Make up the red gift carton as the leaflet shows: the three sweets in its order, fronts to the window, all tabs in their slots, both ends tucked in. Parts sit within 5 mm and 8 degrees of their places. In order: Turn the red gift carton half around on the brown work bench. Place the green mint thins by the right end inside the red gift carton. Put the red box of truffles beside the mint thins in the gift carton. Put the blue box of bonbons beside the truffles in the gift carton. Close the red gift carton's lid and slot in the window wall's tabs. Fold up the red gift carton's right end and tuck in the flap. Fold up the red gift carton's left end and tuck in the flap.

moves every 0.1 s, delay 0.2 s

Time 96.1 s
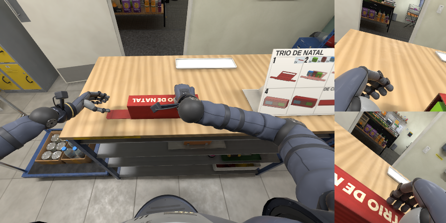C552 R508612353499594535498465594054t515511625i521581625m504580625r487582622l473584609e588593301 L427617352572563530531509405062t515492624i521415625m504414625r487414622l473412609e362579245 E495552

R501503505492500499500m500496501 L490510493514491514500t500504500i500496500m500496500r500496500l500496499e521543469
R501501510487501499500t500503499m500497501 L489514493516490516500m500497500r500497500l500497499e532552464
R501499513484501500500t500501499r500498500l500498500 L489520494514490514500e536549468
R501499515484500500500t501507500i500496500m500500501r500493500l500493500 L493524500507494508500
R501500516485500500500t501513499i500493499m500499500 L497521509
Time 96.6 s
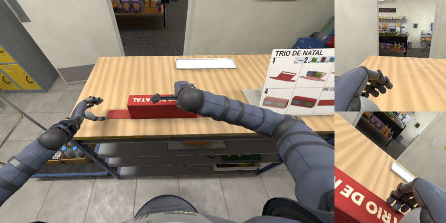C552 R508611356500598520499480598055t515509624i521581625m504576624r487582622l473584609e585590305 L421624349548566557540542418072t515497624i521409625m504410625r487409622l473408608e375602228 E495552

R500501515486500500500t501511499i500495499m500501500 L500512518
R500502512489500500500t500507500i500499500 L501505523
R501503506494500500500t500503500i500501501m500500501 L502501524
R501504500500500500500t500501500i500502501 L504493519501499500500t500499500i500501500m500501500r500501500
R501506494505500500500m500500501 L508479508504497500500
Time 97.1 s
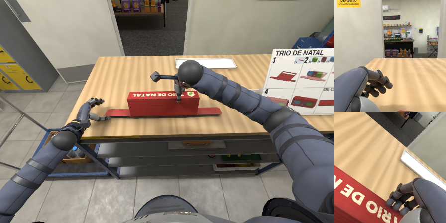C552 R508609360499600501498499600051t515512624i521577625m504578624r487576622l473577609e581586309 L420629357546567559540544420073t516497624i521409625m504410625r487409622l473408608e379607235 E495552

R501507490509500500500t501500500i500503500 L514468499506495500500t500495500i500502500r500506500l500505501
R501508487511500500500t500501500 L521466494508494500500t500484500i500507500m500504500r500503500l500503501
R501509488512500500500t500501500e510507490 L527472492510493499500t501473498i500513500m500507499r500505500l500505501e538530491
R501509490512500500500m500502501 L533482490514490497500t503463493i499520499m500511499r500503500l500503500e566542483
R501508492510500501500t500501500 L533493489515487496500t503469492i499519498m500513499r500509500l500509500e588544475
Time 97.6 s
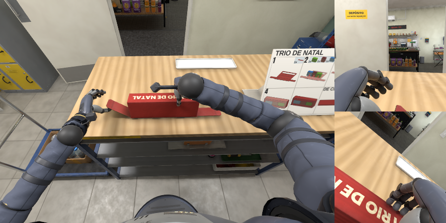C552 R508610356500598519498481598054t515510624i521580626m504577624r487575622l473577609e585589305 L429615357540558571547553430053t515483624i521417625m504414625r487413622l473412609e390616234 E495552

R501505494507500501500t500501500 L529505489514488496500t502475491i500519496m500515498r500508500l500507500e593534473
R501502496505500500500 L525512491513489497500t498523505i501494501m500502501e597520474
R500500498503500500500t500502500m500503500r500506500l500507500 L519514487509493498500e580507475
L511508480t498528507e540498474
Rt500502500i500501500m500502500l500505500 L504502480e508496479
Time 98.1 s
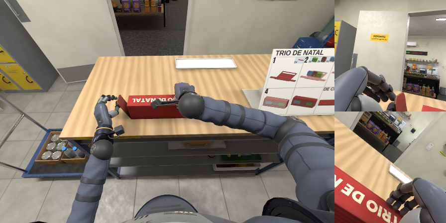C552 R508611353499595532498468595055t515510624i521580625m504579625r487577622l473579609e587592301 L442615351527537589563563454030t516472623i521428625m504425625r487423622l473421609e436631219 E495552

R500499499t500502500 L501500489t500505501e496498490
R500500500 L501501503t500502500e490501504
L501500517e483503519
L500500520t500499500e484503521
R499500500 L499500511e491501512
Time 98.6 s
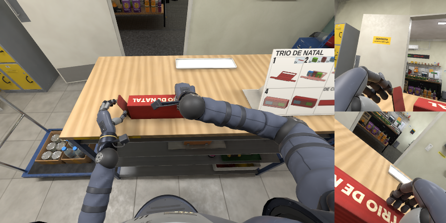C552 R508611353499595532498468595054t515512624i521581625m504582625r487581622l473584609e588592302 L444616349527536589563563455044t515483624i521424625m504424625r487423622l473421609e434631218 E495552

Le497500503
hold
L500500499500499500500
L500500500
L500500500500500500500
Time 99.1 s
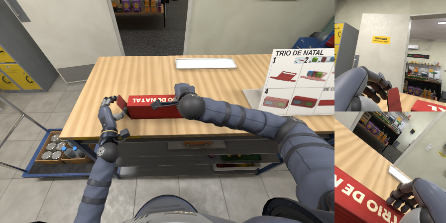C552 R508611352499595532498468595054t515512624i521581625m504582625r487581622l473584609e587592302 L444616351527536589563563455044t515483625i521424625m504424625r487423622l473421609e433631221 E495552

R500500499501500500500 L500500499499501504500t500496500i500502500m500501500r500502500l500502500e486499501
R499501497502500500500 L501500498498501510500t501490498i500505499m500502499e470497503
R498503497502500500500 L502499498496501516500t501479495i499511498m500506499r500504500l500504500
R498504498 L504499500494502521500t502467489i499519496m500510498e458493513
R500503499 L506498501490503522500t502464485i499522494m500511497r500506500l500506500
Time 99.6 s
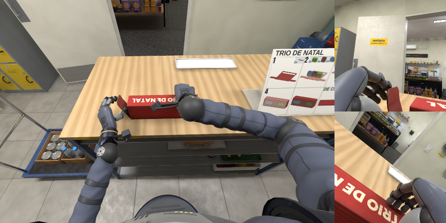C552 R508612352499594534498466594054t515512624i521581625m504582625r487581622l473584609e587592301 L444616351522542588554570453033t517475623i521427625m504426624r487425622l473423609e423630222 E495552

R500503500 L506499501486504521500t501477490i500517495m500507498
L504499499483504518500t500489495i500511496m500502499r500503500
Rm500498500 L502499498480504515500t499503501i500503499m500496501r500499500l499499500
L502498497478504513500t498521505i500493501m500489503r500493500l499494500
L502498496476504512500t497526505i501489502m500488503r500492500l500492500
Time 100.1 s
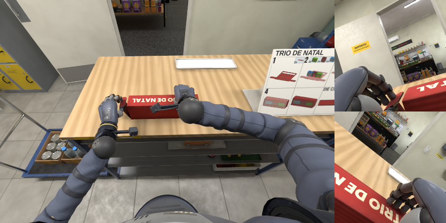C552 R508612352499594535498465594054t515512624i521581625m504582625r487581622l473584609e587593301 L446616350508568573525569432008t518457619i520434624m504435622r488430622l473428609e402623236 E495552

Rm500498501 L504498496479504511500t496524504m500492502r500495500l500495500e486486537
L506498498486503511500t497520502i501492501m500495501r500497500l500497500
L508498500492501509500t499507500
L510499501495500506500t501500500m500499500
L509499502497500503500t501496500
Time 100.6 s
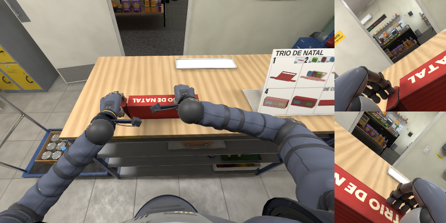C552 R508612352499594535498465594054t515512624i521581625m504582625r487581622l473584609e587593301 L448615348494587549509549413052t514488625i521421626m504422625r487422622l472421610e397618253 E495552

Rm500497500 Lt500497500
Li500501500
hold
hold
L499500502500500489500i500502499
L498499502501500478500
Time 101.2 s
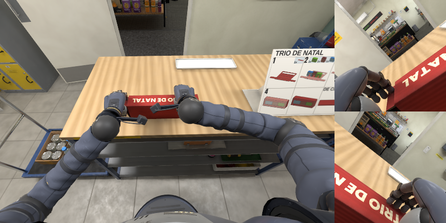C552 R507612352499594535498465594054t515512624i521581625m504582625r487581622l473584609e587593301 L450615348491588547507547412048t515484624i521420626m504422625r487422622l472420610e400619256 E495552

Rm500497500 L497499502501500473500i500502499m501501500
L497499501501500473500i500501500e491500480
L496499501500500473500
L494500501500500473500
L493500501501500473500
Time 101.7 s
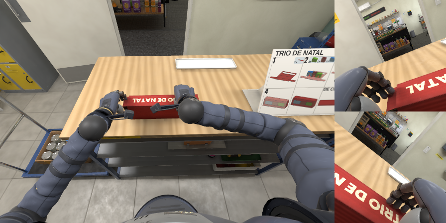C552 R508612352499594535498465594054t515512624i521581625m504582625r487581622l473584609e587593301 L450613348526584547525542413047t515484624i521422625m505422625r487422622l472420610e396619247 E495552

Rm500497500 L495501500501500473500
L499501500501500475500m499500500
L503503500501499478500
L509501499500499486500
Rm501496500 L512500499500500495500
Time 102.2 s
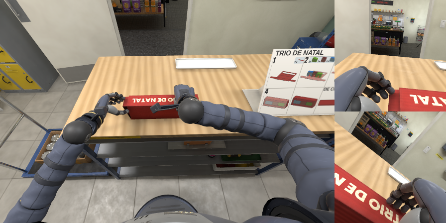C552 R508612352499594535498465594054t515512624i521581625m504582625r487581622l473584609e587593301 L450613348562562548541526413046t515484624i521422625m504423625r487422622l472420610e396620236 E495552

L510499500
hold
hold
R512479498499500502500t500499500i500501500m500497500r500502500l500501500 L495484501498502508500t500501500i500499500m501499500r500499500l500499500
R528460497500501506500t500497500i500503500m500500501r500504500l500503500 L493469503497503517500i500498501m501498501r500498500l500498500
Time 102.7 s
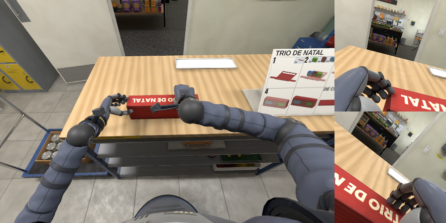C552 R508612352499594535498465594054t515512624i521581625m504581625r487581622l473584609e587593301 L454613348567556548544522413047t515484624i521422625m503422625r487422622l472420610e400622235 E495552

R549469499503503512500m500504500e552481472 L505467505496504524500
R564493499505505518500t500497500i500503500m500506500l500502500e572481445 L521474505495505528500t500502500i500499500m500499500r500498500l500498500
R572506499507506522500t500497500i500503500m500506500r500503500l500503500e576474425 L531482505496505529500
R571512498509506524500t500497500i500503500e565463420 L534490504497505529500t500502500i500499499m500499499l500498500
R563521498510505523500t500496500i500504500m500504500r500504500 L534497503497505528500i500499500m500499500r500499500
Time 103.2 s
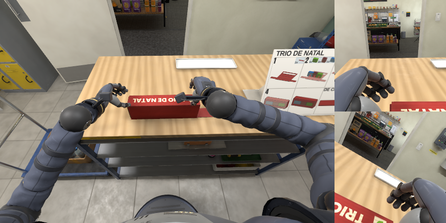C552 R530602351482590541511461591060t515509624i521584626m504584625r487585622l472587609e616582280 L457601349544580540528530409050t515485624i521421626m504420626r487420622l472418610e397614261 E495552

R554529498509504520500t500499500i500501500m500501500r500501500 L533501503497505527500t500501500i500498500m500498500r500499500
R545540500507504517500t500496500i500504500m500504500r500504500l500503499 L530514504498504522500t500501500r500499500e525490532
R539550503506503515500i500503500 L527528505499503517500
R525540503504502510500 L518526503499502510500
R510518500501501504500 L507512501
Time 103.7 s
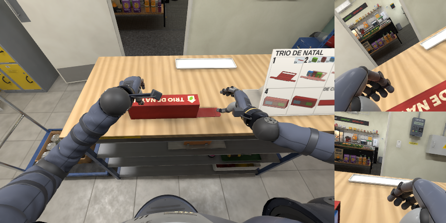C552 R559617351456570556535456583069t515505624i521589626m504589626r487590622l472591609e630570254 L473604351505594534504534406053t515487624i521419625m504419625r487419622l472416610e410610281 E495552

hold
hold
hold
L501500500
hold
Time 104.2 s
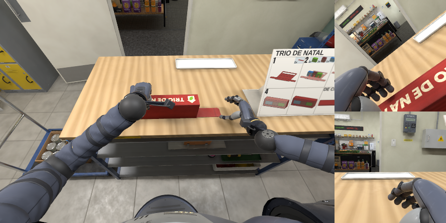C552 R564624352453566558538456581072t515503624i521591626m504591626r487591622l472593608e630571253 L476609351500594534501534406054t515487624i521418625m504418625r487419622l472416610e412610282 E495552

L501500500
hold
R499499501
hold
hold
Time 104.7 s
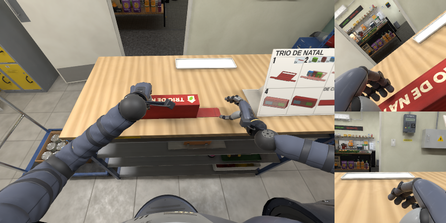C552 R564624352453566558538456581073t515503624i521591626m504591626r487591622l472593608e629571253 L476609351500594534501534406054t515487624i521418625m504418625r487419622l472416610e412610281 E495552

R501511499 L500504500
R502520499 L500508499
R501516499 L500510499
L500509500
L500506502498499500500
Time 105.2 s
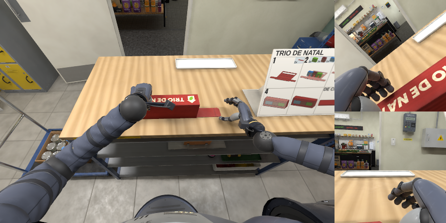C552 R564629352453566558538456581073t515503624i521591626m504591626r487592622l472593608e628575253 L476611351500594534501534406054t515487624i521418625m504418625r487419622l472416610e411611280 E495552

L500503504495499500500
L499500508489500500500
L499498512484500500500
L499498515484500500500m499499502
R500500503 L499498516485500500500m499498502
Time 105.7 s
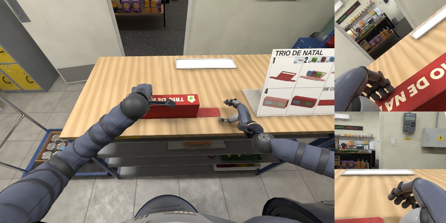C552 R564629352453566558538456581072t515503624i521591626m504591626r487592622l472593608e628575254 L476611353500597525502525403054t515488624i521418625m504420624r487419622l472416610e415609285 E495552

R499501511 L499499515486500499500m499497502
R498502520e495509510 L499500513488500499500t501498500m500496502
R498501524 L499502508492500500500m500495502
R497498522t499502500r500499500l500499500 L499503503497500500500t501498500m500495502
R493485511503502500500t499501500i500499500m500499500 L499504496503500500500
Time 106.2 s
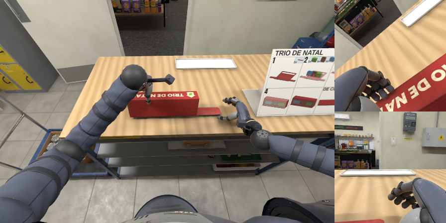C552 R563630357453566558538456581073t516503624i521591626m504591626r487592622l472593608e626578257 L476609359500600502502502400054t515489624i521418625m504421625r487419622l472416610e420603293 E495552

R489470501506504500500t499504500i500497500m500496500r500497500l500497501 L499506490507500500500m500496502
R483465494507505500500t500506500i500498500m500499499r500496500 L499507487510500500500e486511485
R477468492509507501500t501518499i500492500m500496499r500495500l500496501 L499508486512500500500t500501500
R470478490512509503500t502531496i500484499m500492499r500495500l500495500 L500509488512500500500
R466489487515512505500t502534493i499481498m500489499r500494500l500495500e474546504 L500508490511500500500
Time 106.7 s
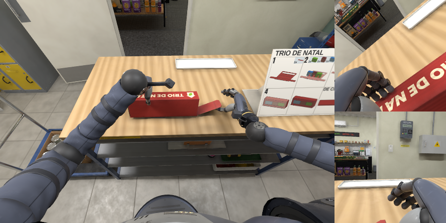C552 R558617360456561566543450575065t515508624i521588626m504589625r487588622l472590609e625581259 L476610356500599515502515401054t516488624i521418625m504418626r487419622l472416610e415607288 E495552

R465505485516514505500t503533489i499479496m500484498r500491500l500492500e463558501 L500504492509500500500t499499500
R467515483515513505500t499484503i500502501m500495501e458558496 L500499494507500500500m500501499
R479513478510508503500e473535490 L500498496504500500500m500502499
R492505476e493510488 Lm500503499
R499501483e502500492
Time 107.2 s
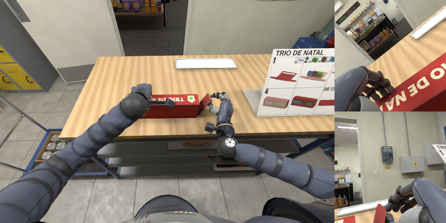C552 R541616352469538587561438549021t516536621i520570624m504574625r487577622l473579609e609605257 L476611352500595532502532405055t515488624i521418625m504416626r487419622l472416610e412610281 E495552

R499501495t500495501
R499501511t500498500
R499501521
R499500516t500501500
hold
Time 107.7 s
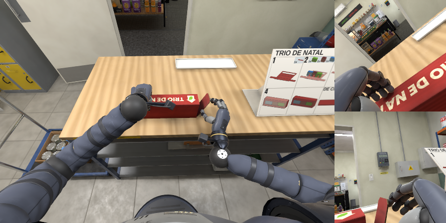C552 R540616350470536588562437547045t515517624i521576626m504576625r487577622l473579609e608607257 L476611352499595533502533405054t515488624i521418625m504418626r487419622l472416610e411611281 E495552

hold
hold
hold
hold
L499500500
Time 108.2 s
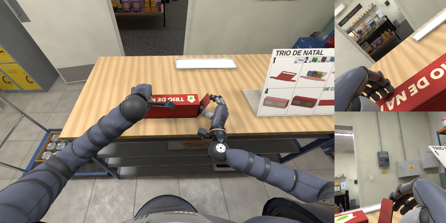C552 R540616353470536588562437547044t515517625i521576626m504576625r487577622l473579609e608607258 L476611352499595533502533405054t515488624i521418625m504418626r487419622l472416610e411611281 E495552

hold
hold
hold
R498499500498499489500t500505499i500497499m500499499r500498500l500498500 L499501500501500500500
R495498500496499479500t501516497i500491498m500496499r500494500l500494500 L499502499502501500500
R493498500493498475500t502529492i500484497m500492498l500495500e505491512 L500503499
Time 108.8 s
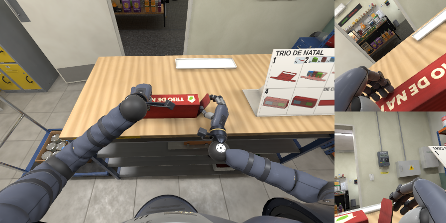C552 R540616353472539588557434548043t516518625i521576626m504576625r487576622l473578609e608606258 L476611352499594533501533406054t515488624i521418625m504418626r487419622l472416610e411611281 E495552

R492499500489496475500t503540484i500477494m500489497r500498500l500498500 L500503500
R495498500484495477500t501527489i500483495m500492498r500498500l500498500 L500503501
R497499497479496481500t499509496i500490497m500498499l500498500 L501502500
R498498496477496484500t499499501i499495499m500503501r500499500l500499500
R497498496476495485500t497487504i500500501m500506502r500502500l500502500e502484523 L500502500
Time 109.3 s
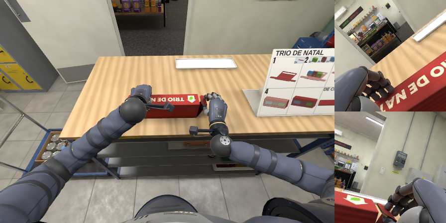C552 R538616352489567573524430567007t518544618i521567624m504565622r487571622l473573609e611601266 L475612352500594535501535406054t515488624i521418625m504419625r487419622l472416610e410611280 E495552

R495499496479496486500t496475505i500509502m500511503r500508500l500508500e497488525
R493500497484498487500t496476503i501509501m500510502
R491500499490499490500t495477502i501508500m500508501 Lm500501500
R490499501495499494500t498490501
R494499501498500497500t500499500i500502500m500503500
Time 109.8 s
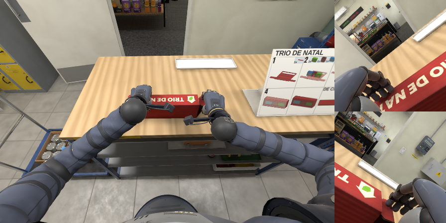C552 R536615349505587549506451587047t515516624i521578625m504577625r487578622l473580609e608597277 L476612352500594535501535406054t515488624i521418625m504418625r487419622l472416610e410611280 E495552

Rt501503500
hold
Rt500502500i500499500
R500500501500500502500m500499500 Lm501501500
R500499500499500511500
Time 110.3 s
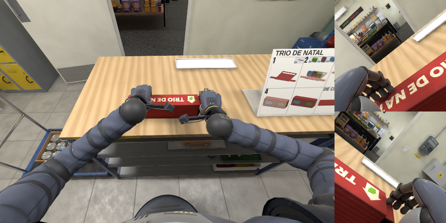C552 R534615349507588547505452588050t515515624i521580625m504580625r487578622l473580609e606598279 L476612352500594535501535406054t515488624i521418625m504418625r487419622l472416610e410611280 E495552

R501498499499500521500i500498500
R502498499500500525500m500499500 L500501500
R503498498500501526500m500499500e520490478 L501501500
R505498499500501527500i500498500m500499500 Lm500501500
R506498500500500527500
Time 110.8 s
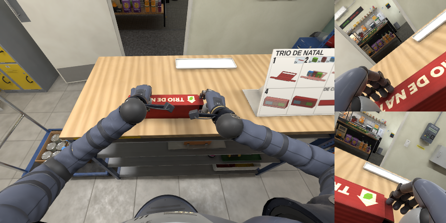C552 R534614349477585547522457588048t515516624i521578625m504579625r487578622l473580609e613595271 L475612352500594535501535406054t515488624i521418625m504419625r487419622l472416610e410611280 E495552

R506499500499500526500
R505500500500500526500
R501501499500500525500i500501500 Lm500501500
R496503498500500522500
R490502499500500513500e495510494
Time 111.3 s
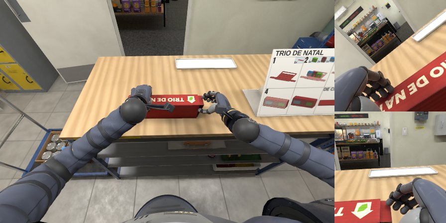C552 R534613348439564547539473588047t515516624i521577625m504578625r487578622l473580609e620591258 L476612352500594535501535406054t515488624i521418625m504418625r487419622l472416610e410611280 E495552

R488501499
R490499500 L499501500
L499501500m500501501
Ri500499500
Lm499501501
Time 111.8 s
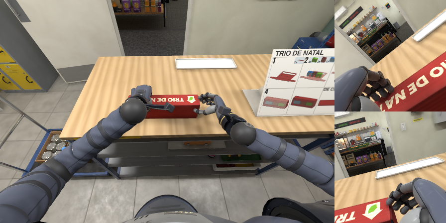C552 R530613348432557547542477588048t515516624i521579625m504578625r487578622l473580609e617595257 L476612352500594535501535406054t515488624i521418625m504418625r487419622l472416610e410611280 E495552

Rm500499500
hold
R499501500
Ri500498500 Lm500501500
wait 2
R513493499t500497500i499501500m501503500r500503500l500503500 L493486499t500503500i500498500m500498500r500497500l500497500
R528485499t500495500i499503500m501505500r500505500l500505500 L486471497t500504500i500496500m500496500r500495500l500496500
R534479499t500490500i500510500m500510500r500510500l500508500 L477467496t500508500i500492500m500491500r500491500l501495499
R533478498t500497500i500504500m500503500r500503500l500503500 L469473496t500503500i500497500m500497500r500497500l500498500
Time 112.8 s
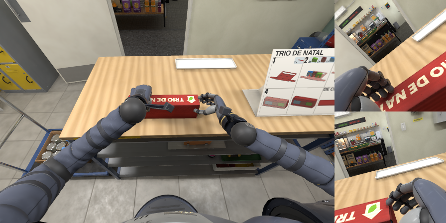C552 R534611348432557547542478588049t515515624i521578625m504579625r487580622l472582609e622589255 L474608351500594534501534406056t515489624i521417625m504418626r487417622l472414610e409609281 E495552

R532477498t500491500i500509500m499509500r500508500l500507498 L465478497t500510500i500491500m500491500r500491500l500493498e473487496
R529478498t500489500i500511500m500510500r500510500l500509497 L465481498i500492500m500492500r500492500l499492497e473487495
R517486499m500510500 L478488499
L493496499
hold
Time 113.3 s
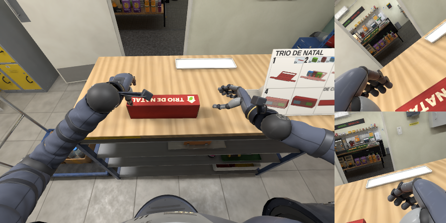C552 R551600347433557547542477588077t515501625i521593626m504593625r487593622l472595607e632562250 L457595350500594534501534406080t514500624i521405625m504406626r487405622l472406607e398603280 E495552

Ll500498499
hold
L499500500
hold
hold
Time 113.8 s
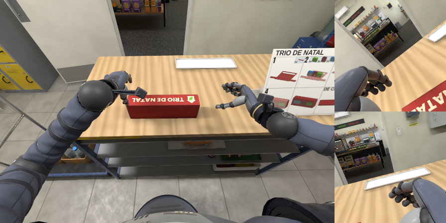C552 R551599347432557547542478588083t515497624i521596625m504596625r487596622l472597606e632562250 L457595349500594534501534406082t514502624i521404625m504404626r487403622l473405607e397603280 E495552

L500500500
hold
hold
hold
hold
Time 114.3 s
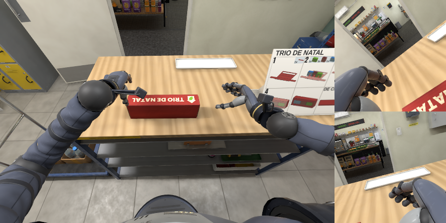C552 R551599347432557547542478588083t515497624i521596625m504596625r487596622l472597606e632562250 L457595350500594534501534406082t514502624i521404625m504404626r487403622l473405607e397603279 E495552

hold
hold
hold
hold
hold
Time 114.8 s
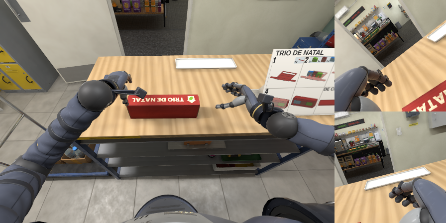C552 R551599347432557547542478588083t515497624i521596625m504596625r487596622l472597606e632562250 L457595349500594534501534406082t514502624i521404625m504404626r487403622l473405607e397603279 E495552

done
